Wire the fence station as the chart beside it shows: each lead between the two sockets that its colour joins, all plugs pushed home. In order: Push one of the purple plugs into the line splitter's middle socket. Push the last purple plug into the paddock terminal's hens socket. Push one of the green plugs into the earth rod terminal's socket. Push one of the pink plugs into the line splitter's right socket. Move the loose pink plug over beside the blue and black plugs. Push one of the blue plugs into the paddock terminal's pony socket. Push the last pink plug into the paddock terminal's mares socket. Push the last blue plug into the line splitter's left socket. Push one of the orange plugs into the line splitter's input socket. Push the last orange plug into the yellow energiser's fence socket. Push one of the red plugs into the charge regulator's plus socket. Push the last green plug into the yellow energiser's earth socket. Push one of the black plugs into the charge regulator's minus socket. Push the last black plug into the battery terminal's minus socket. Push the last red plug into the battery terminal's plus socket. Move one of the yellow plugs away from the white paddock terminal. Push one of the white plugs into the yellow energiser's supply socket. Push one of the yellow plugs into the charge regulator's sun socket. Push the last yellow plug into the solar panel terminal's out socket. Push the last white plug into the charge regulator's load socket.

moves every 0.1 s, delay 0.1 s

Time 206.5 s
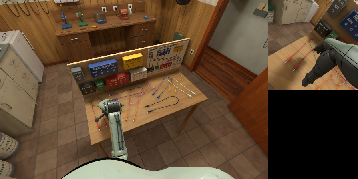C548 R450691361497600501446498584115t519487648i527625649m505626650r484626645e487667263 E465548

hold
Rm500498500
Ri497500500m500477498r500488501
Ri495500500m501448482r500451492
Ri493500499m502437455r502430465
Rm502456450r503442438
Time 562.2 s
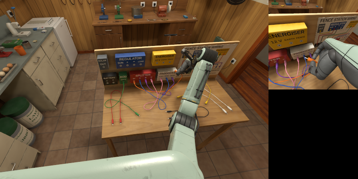C548 R573635409457589515559515579000t523542629i525567631m508553578r487551570e551622309 E583548

R498494508499504500500m500500501r499500500
R499496505r500500501
hold
R500499500
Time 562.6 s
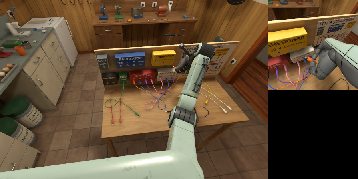C548 R572632414457589516563517576000t523542629i524567631m508553579r486551569e550618312 E583548

hold
hold
hold
R500500500500501499500
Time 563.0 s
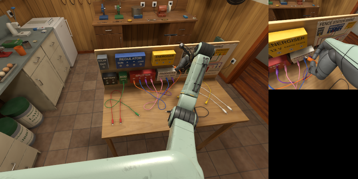C548 R572632414457589516563516576000t523542629i525567631m508553579r487551570e550618313 E583548

R499500500499502498500
R498499501498503496500
R498499501497504494500
R497499502497506492500
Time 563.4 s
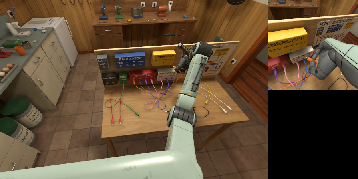C548 R572632414461591516566515574000t523542629i525567631m508553579r487551570e548618313 E583548

R496499503496508491500
R496500503496510490500i501496498m500500499
R495500504496511490500t501504498i501495498r500500499
R495500504497511491500t501505497i501494497m500500498r500501498
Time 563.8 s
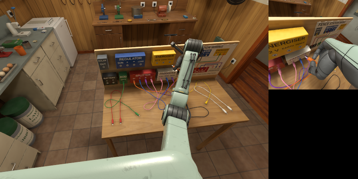C548 R571633415474596515576510564000t523542629i525567631m508553579r487551570e542618316 E583548

R495500504498512492500t500506497
R495501504498513494500t500507497i501493496m500501498
R495501505499514496500t500506497i501494497
R496503504502514499500t500507497i501493496
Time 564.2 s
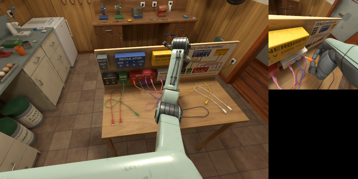C548 R570633418488598514587504549000t523542629i525567631m508554576r486552568e535617319 E583548

R496504503504514502500
R497504502505513503500r500500499
R497504501507512503500
R497505501508511503500
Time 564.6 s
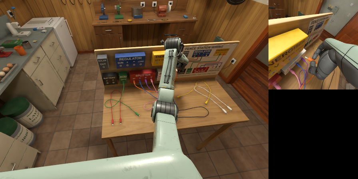C548 R569635420490597522595503530000t523542629i525567631m508554576r487552568e531617320 E583548

R497504502507511504500t500505498i501495498
R498503502507510504500t500503498i500497498r500500501
R498504503506508503500m500499501
R498503506505506502500t500503499m500499502r500499502
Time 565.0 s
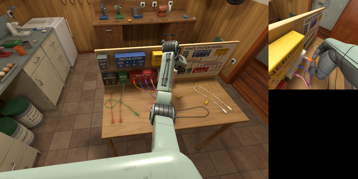C548 R568636422490593534599506514000t523542629i525567631m508554576r487552567e530620319 E583548

R497501509504504501500
R497500509m500500502
R498500509501501500500r500500501
R500500507
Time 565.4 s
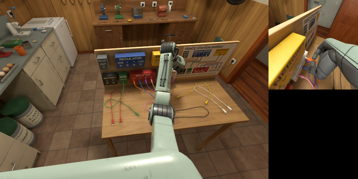C548 R567637426490591540599507508000t523541629i525567631m508553578r487551569e528619319 E583548

R500500503
R500499501
hold
hold
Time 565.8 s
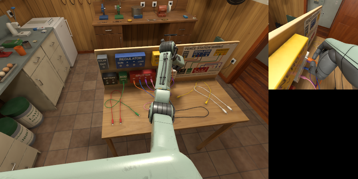C548 R567637428490591541599507507000t523541629i525567631m508553579r487551570e528618320 E583548

hold
R501498500497500500500
R502497500495500500500
R501496501495500499500i501496498
R500498501495500499500
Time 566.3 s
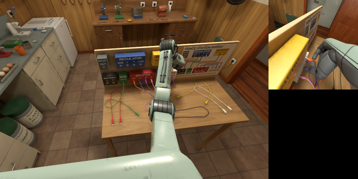C548 R567636428490592537599508507000t523541629i525567631m508553579r487551570e529615322 E583548

Ri500497498
R500499501
hold
R500499501
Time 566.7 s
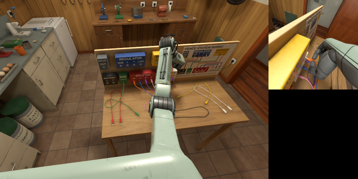C548 R567636428491594533600507506000t523541629i525567631m508553579r487551570e529611324 E583548

R500500501
R500499501
hold
R500500500
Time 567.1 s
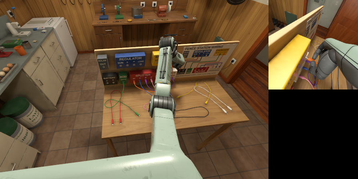C548 R567636429491594533600507507000t523542629i525567631m508553579r487551570e529611324 E583548

hold
hold
R500499500t501504498i501496498
R500499501t501505498i501495498m500500499r500500499
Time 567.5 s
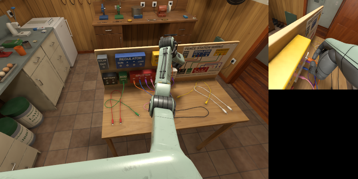C548 R567636429491594533600507507000t523542629i525567631m508553579r487551570e528611324 E583548

R500498501m500500498
R500498501t501506497r500501498
R500498502t501507497i501493497
R500498502t501506497i501495497m500501499
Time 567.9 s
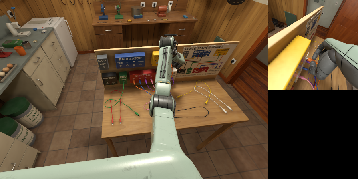C548 R567635429491594533600507506000t523542629i525567631m508553577r486551569e528610324 E583548

R499498502t501507497i501493497
R499499502t502508496i502492496
R499499503t502510495i502491495
Rt502511495i502490494
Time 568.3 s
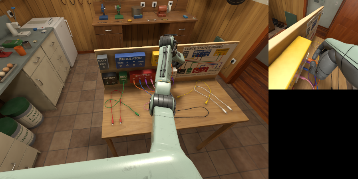C548 R567635430491594533600507506000t522542629i525567631m508554576r486552568e528609325 E583548

R499500502t502512494i501489493
Ri502489493
hold
hold
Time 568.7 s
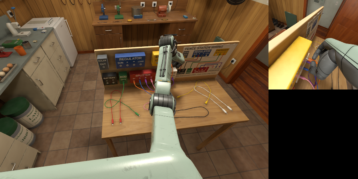C548 R567635430491594533600507506000t522542629i525567631m508554576r486552568e528609325 E583548

Rt501506497i501494497
Rt499500500i499500500
Rt500499500
Ri500501500
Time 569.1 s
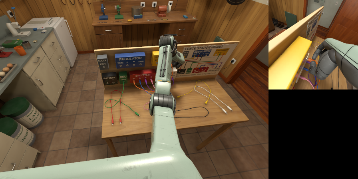C548 R567635430491594533600507506000t522542629i525567631m508554576r486552568e528609325 E583548

Rt501498500i500502500
R500500500t500498500
Rt500495500i499506500m500500501r500500501
Rt500495500i499508499m500499506r500498505
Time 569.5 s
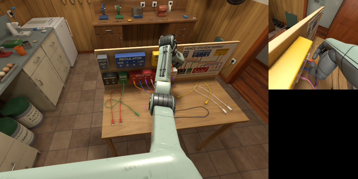C548 R567635431491594533600507506002t522540629i524569631m508554576r486552568e528608325 E583548

Rt500497500i499506499m500500507r500497508
Rt500501500m500500507r500497508
Rt500501500m500499506r500499506
Rm500499505r500500504
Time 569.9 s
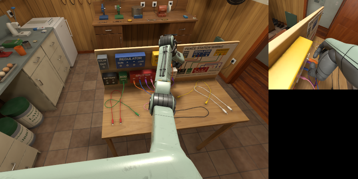C548 R567635431491594533600507506010t522536629i524576630m508554583r487549576e528608325 E583548

R500500498501500500500m500499504
R501501496502500501500
R501502495503500501500
R500502495504500500500
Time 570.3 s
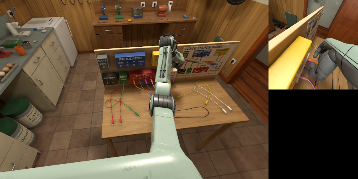C548 R567635430491593535600507507008t522537629i523576630m508552589r487549579e529610324 E583548

R500503495504500500500
R500502495503500501500
R501502495503500501500
R501503495503500501500
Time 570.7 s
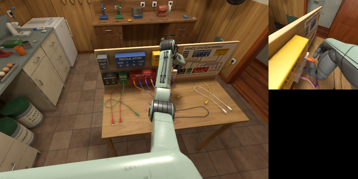C548 R567636428490591540599508507008t522537629i523576630m508552589r487549579e529616321 E583548

R500502496503500500500
hold
hold
hold
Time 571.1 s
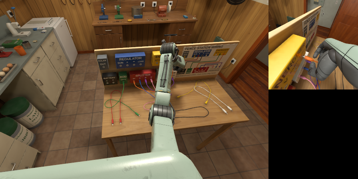C548 R567636427490590543599508507008t522537629i523576630m508552589r487549579e529620319 E583548

hold
R501500499t500503500i500497500
Rt500504500i501495500
Rt500504500
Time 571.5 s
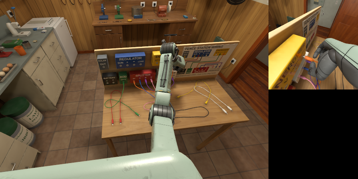C548 R567636427490590543599508507006t522538629i524575631m508552589r487549579e529620319 E583548

Ri501495500
Rt500502500i500495500
Rt500502500i500495500
Rt500503500i500495500
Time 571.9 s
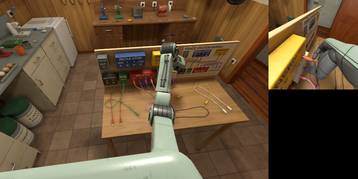C548 R567636427490590543599508507000t522542629i524568631m508552589r487549579e529620319 E583548

Rt500504500i501495500
Rt500500499i500499500
Rt501504498i501496498r500500499
Rt501507496i501493496m500500496r500500496
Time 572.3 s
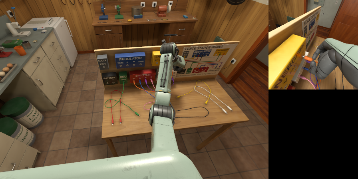C548 R567636427490590543599508507000t522543629i525565631m508552589r487549579e529620319 E583548

Rt501511495i502490494
R500499501m500500496r500500496
R500498501m500500496r500500497
R500497502i502490494m500500496r500500497
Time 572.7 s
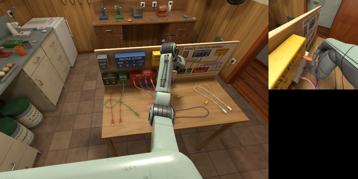C548 R567636427490590543599508507000t522544629i525565631m508553584r487549575e529620319 E583548

R499498503t502511494m500500496r500501497
R499498504m500500496r500501497
R499498504m500500496r500501497
R499499504
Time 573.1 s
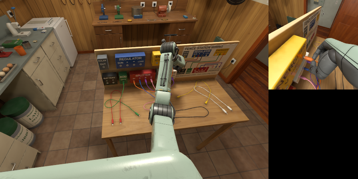C548 R567636428490590543599508507000t521544629i525565631m508553579r487550571e529619319 E583548

Rm500501498r500501498
hold
hold
R498499504m500501499r500501499
R498499505
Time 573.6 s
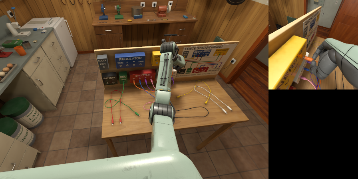C548 R567636428490590543599508507000t521544629i525565631m508554576r487551568e529619320 E583548

hold
R498500505
R498500506
R498500507
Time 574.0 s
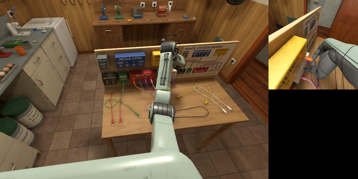C548 R567636429490590543599508507000t521544629i525565631m508554576r486552568e529618320 E583548

R498500508
R497500509
R497500509
R497500510
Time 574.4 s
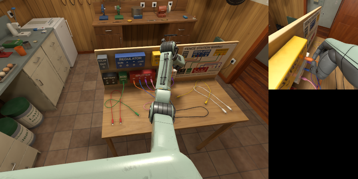C548 R567636430490590543599508507000t521544629i525564630m508554576r486552568e529618321 E583548

hold
hold
R496500507
R497499505
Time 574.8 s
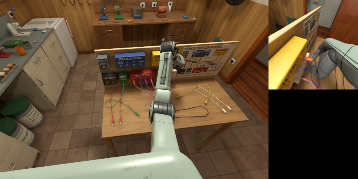C548 R567636430490590543599508507000t520544628i525564630m508554576r486552568e529617322 E583548

R497499504
R498499502
R498499500
R498499499
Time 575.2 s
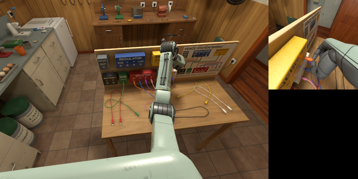C548 R567635429490589544599508507000t521544629i525565630m508554576r486552568e529618320 E583548

hold
hold
hold
R499499501
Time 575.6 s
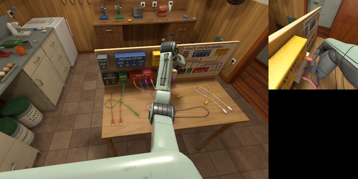C548 R567635428490590543599508507000t522544629i525565630m508554576r486552568e528619320 E583548

R499500502
R498500503
R497500504
R497500505
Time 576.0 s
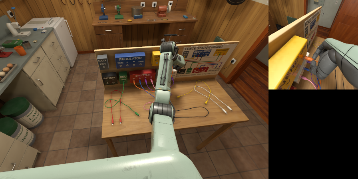C548 R567636429490590543599508507000t522544628i525565630m508554576r486552568e528618320 E583548

R497500506
R497499507
R497500507
R497500506
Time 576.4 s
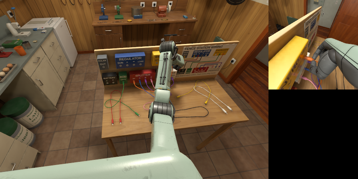C548 R566636430490590543599508507000t522544628i525565630m508554576r486552568e528618321 E583548

hold
R496500505
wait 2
R497499504
R498499503
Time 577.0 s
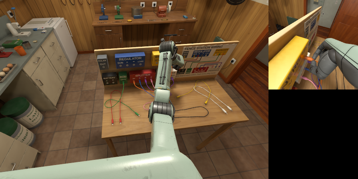C548 R566636430490590543599508507000t522544628i525565630m508554576r486552568e528617321 E583548

R499499501
R499499500
R499499499
R499498498
